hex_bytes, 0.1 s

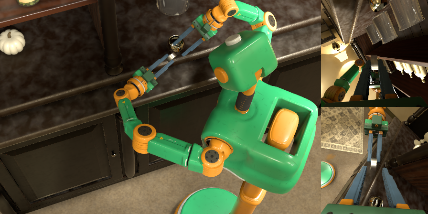R 102 1485 1041, -65 73 -22, -65 -39 65, 38. L 57 1525 1015, 68 7 73, -66 -37 65, 16. Camera 1744, 2 88 48, 100 -2 0

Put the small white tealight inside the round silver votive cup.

7F67EE85A80080080086D800800800800800800DB9
